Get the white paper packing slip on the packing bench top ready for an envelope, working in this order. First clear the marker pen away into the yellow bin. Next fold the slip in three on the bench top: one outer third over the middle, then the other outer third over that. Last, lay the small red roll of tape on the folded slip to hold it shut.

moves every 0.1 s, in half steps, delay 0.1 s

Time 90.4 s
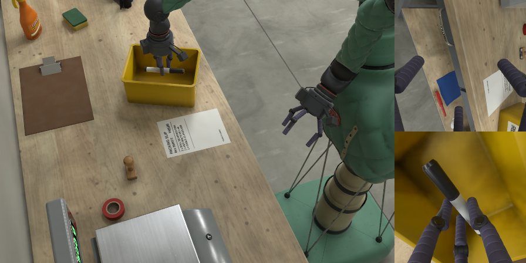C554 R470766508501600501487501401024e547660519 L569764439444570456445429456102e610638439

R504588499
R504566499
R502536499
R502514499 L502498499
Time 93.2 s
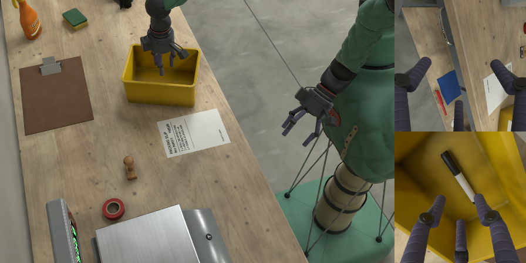C554 R471756507499600501485500401046e549655520 L569764439444571457444430456087e610638438

R568472382499574498500e517454456
R573490367500582500500
R575500365500586500500
R575512367498586501500
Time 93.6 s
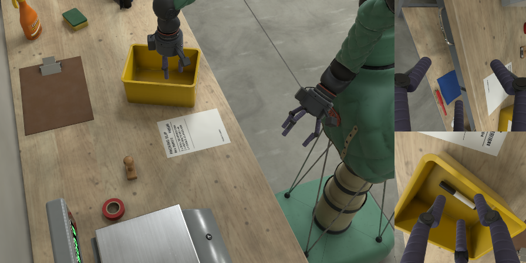C554 R478749492500600500456500410046e553645513 L569764439444571457444430456087e610638438

R571534373498582501500
R566554383498576501500
R554564404497562499500
R541558427497548499500
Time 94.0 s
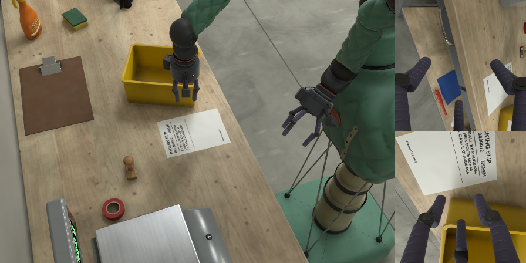C554 R491754467499600501415500447046e555644503 L569764439444571457444430456087e610638439

R524538458498528501500
R514518480500514500500
hold
hold
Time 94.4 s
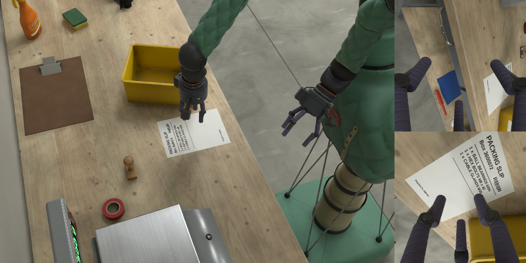C554 R496762457500600500406500467046e554648497 L568764439444571457444430456087e610638439

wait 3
L504496499
hold
hold
L504496499
hold
hold
R501532502 L504520499
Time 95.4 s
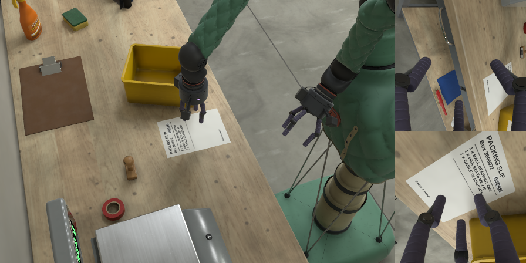C554 R496762457500600500405500468046e554648497 L569764439444571457444430456087e611638438

R497566505 L502546499500498500500e465542516
R496600508500498500500 L502574499e451566523
R492604507 L500582500
R496588506 L502572499
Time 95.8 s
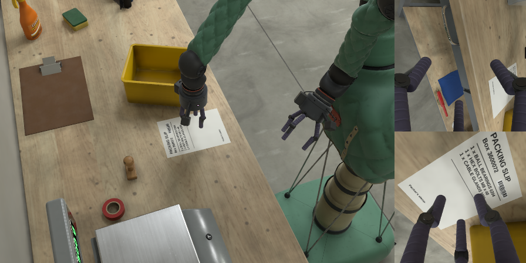C554 R495772458500600500405500467046e551654496 L569771439445571456444430456087e606644441

R501560502 L504554499
R504530501 L504530499
R504512499
hold
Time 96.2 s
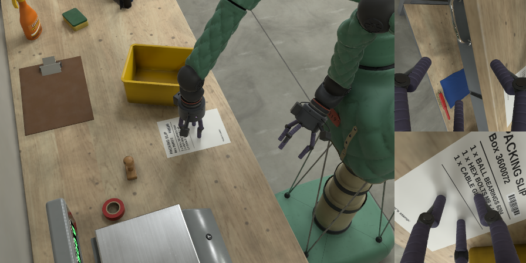C554 R494784459500600500406500467046e547663495 L569782439445571456444430456087e601654444

hold
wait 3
L500496500
hold
hold
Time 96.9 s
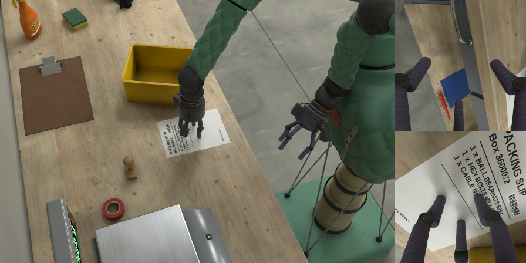C554 R494784459500600500406500467046e547663495 L568782439445571456444430456087e601654444

R527504487500494500500 L500518494
R550504473500490500500 L501536489
R573504459500486500500 L501546485
R581502452500484500500 L502540487
R586502450500482500500 L504526492
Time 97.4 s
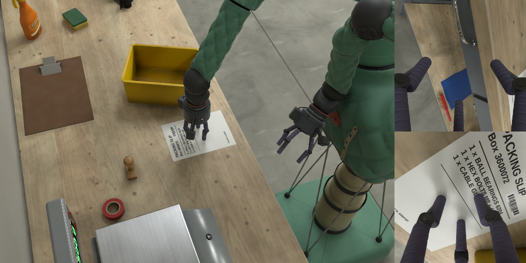C554 R500784455500600500407500463046e549661494 L568787438445571456444430456087e598659443

R585502450500482500500
R585500452500482500500
R583500453500482500500 L502498499
R571500459500484500500
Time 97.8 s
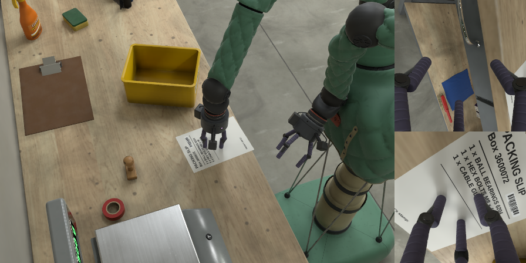C554 R513784447499600500412499453046e553657489 L568791437445571456444430456087e597663442

R554500467500488500500
R533500480
R518496492
R509476497
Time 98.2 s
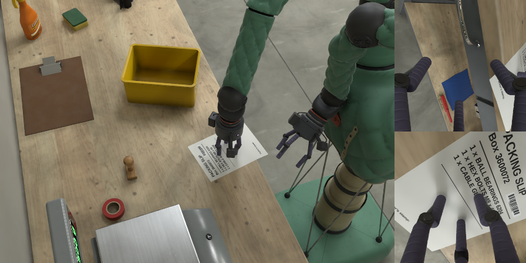C554 R522784441499600500416499446046e556655485 L568791437445571456444430456087e597663442

R506458500
R504456499
hold
hold
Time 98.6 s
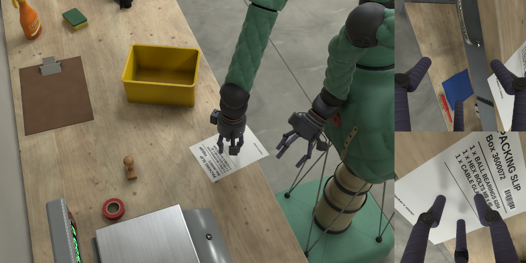C554 R523779440499600500416499446046e558651485 L568791437445571456444430456087e597663442

hold
hold
hold
hold
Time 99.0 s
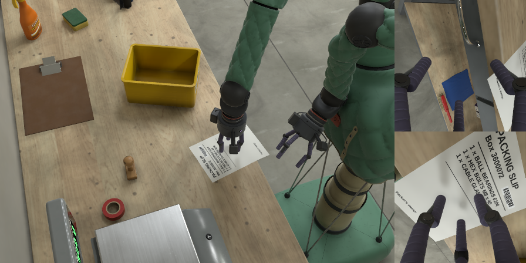C554 R523779440500600500416500446046e558650485 L568791437445571456444430456087e597663442

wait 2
R490498497491500480460 L484498514500504500500
R478498493481500458460e444536515 L463496529500506500500
R465500489471500438460 L438496548500510500500
R461500484463498428460 L422496558500514500500
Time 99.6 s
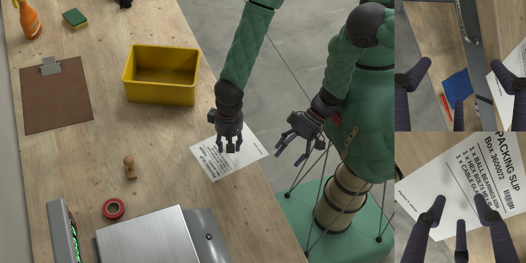C554 R522778440509600496416506446044e555652487 L566791439444571457444430457087e596663443

R460502482460498427468 L417498560501516502500
R466504482462498433500 L419496553501516502500
R471508484467500439500 L421494541501514502500
R482518489477500457500 L431494519
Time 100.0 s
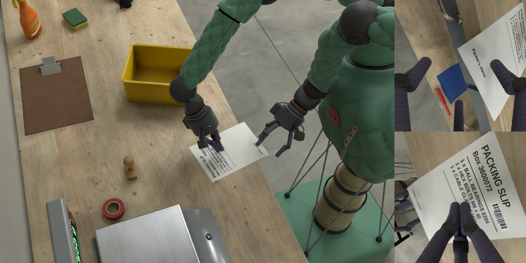C554 R515779438548584476423528442002e542672489 L551791449440571462440429462087e594664446

R492526496487500475500 L437492496
R500524500 L459478486
R504514499 L479456488
L494438494
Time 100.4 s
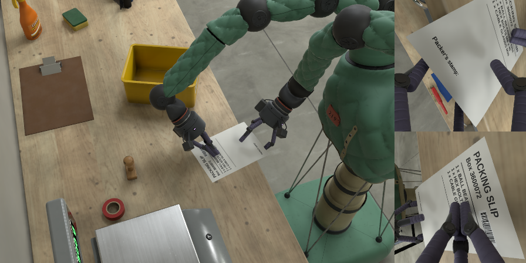C554 R512784437564570468430536438002e539690488 L540790451439571464439429464087e591665443

L496432495
L489432491
L483436487
L477438482
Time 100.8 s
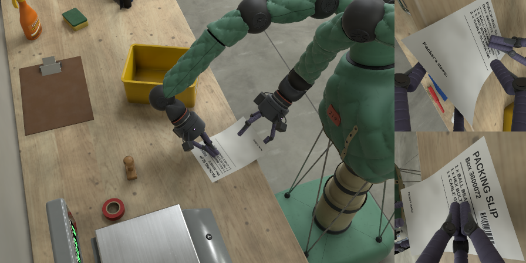C554 R512784437564570468430536438002e539691488 L538779450439571464439429464087e593656440

L472440480
L467444477
L464448476
L459454472
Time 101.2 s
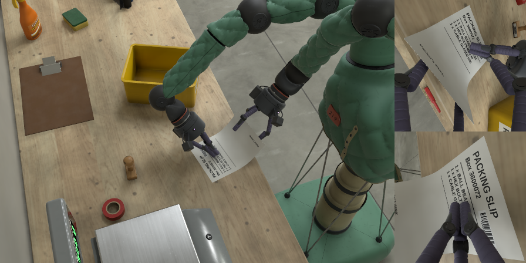C554 R512784437564570468430536438002e539692488 L534769447439571464439429464087e595649435

L454464469
L449478467
L449492467
L457514472
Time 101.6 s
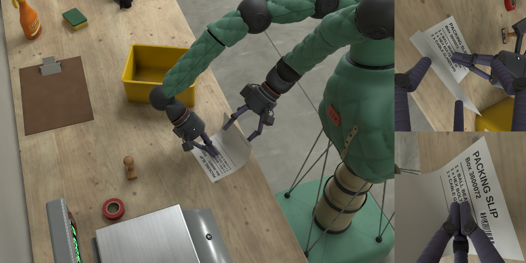C554 R512784437564570468430536438002e539691488 L525763442439571464439429464087e595646430

L472534480
L491550492
L510554503
L518554509
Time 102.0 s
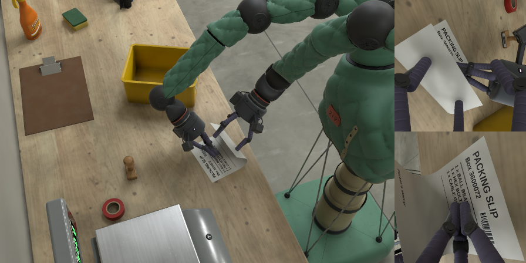C554 R512784437564570468430536438002e539691488 L519768438439571464439429464087e590651427

L520552508
L512548504
L509546501
L502532499
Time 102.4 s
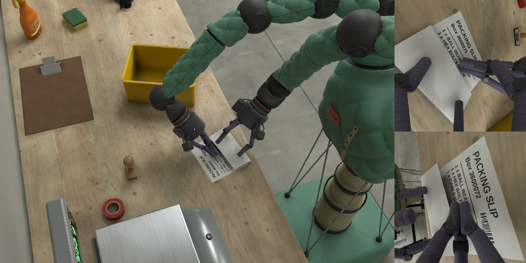C554 R512784437564570468430536438002e539691488 L522778440439571464439429464087e588658430

L504516499500502500500
hold
hold
hold
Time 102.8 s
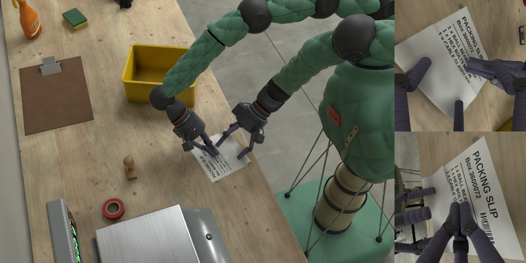C554 R512784437564570468430536438002e539691488 L522781440439570464439429464087e587661430

hold
R506482506496500493500
R511462513493500485500
R527460518490500476500
R540478518489500474500
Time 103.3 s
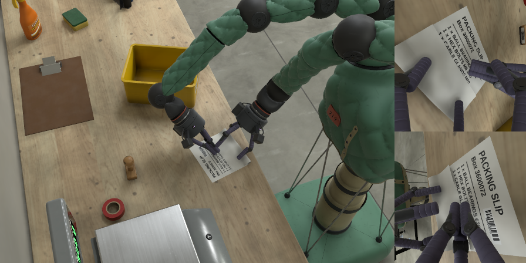C554 R513780438567566466431537437002e538691489 L521781440439570464439429464087e587661430

R540514512491500480500
R523536507 L504502499
R511534501 L504482499
R504518499 L506462500
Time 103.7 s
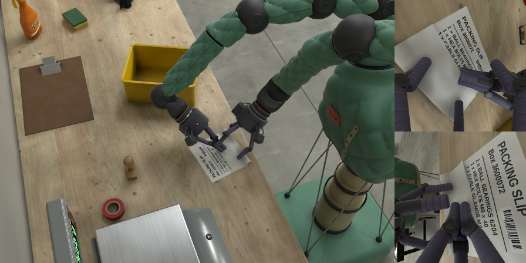C554 R518783440574557463436541436002e538695491 L522781440439571464439429464087e587661430

L522458509
L537474517
L535504516
L518522509e487518513
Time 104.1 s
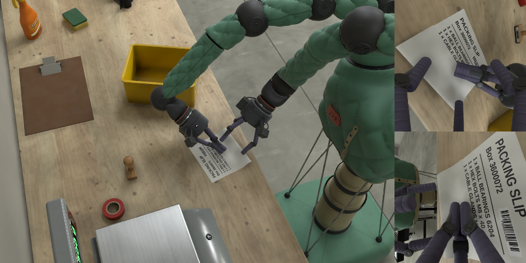C554 R518783440574556463436541435002e538697491 L525776442439571465439429465087e590656431

L504530501
L499530498
L501522496
L501506497
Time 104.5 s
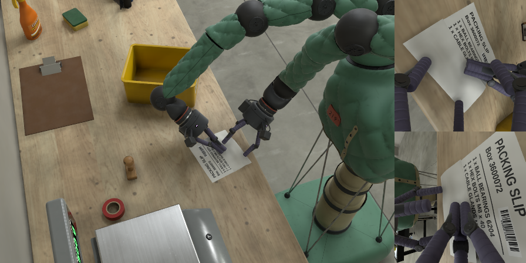C554 R518783440574556463436541435002e538697491 L526781442439570464439429465087e588659433

L504484499
L503466501498500501500
L494460515495500510500
L489472525491500516500
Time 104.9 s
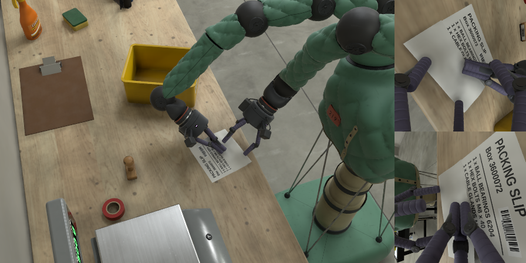C554 R518783440574556463436542435002e538697491 L526778443438570464439429465087e588658432

L491500524492500513500
L494518513
L499528503
L501528497
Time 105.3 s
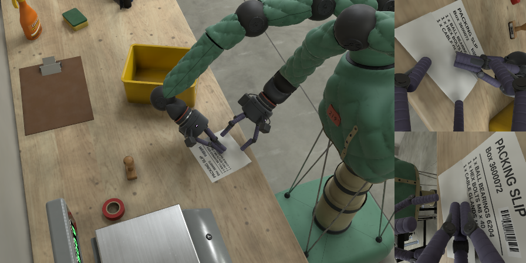C554 R518783440574556463436541435002e538697491 L525777446434564461444424468087e589660437

L501518497
L501504497
L504484499500500500500
L505466496
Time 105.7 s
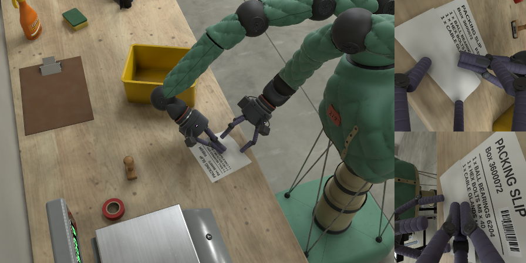C554 R518783440574557463436541435002e538697491 L525780446434564461445423468087e588663438

L513464481503500497500
L522476465506500492500
L527492455509500489500
L524500458507500489500
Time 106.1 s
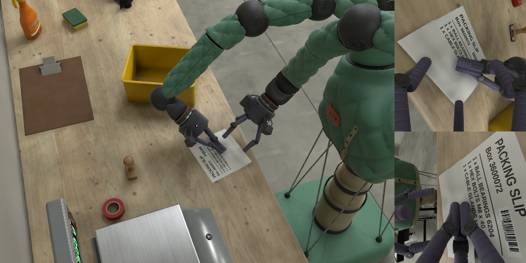C554 R518783440574556463436541435002e538697491 L527776443436567463442426466087e590658435

L516510471504500492500
L508522485
L503528495
L501528497
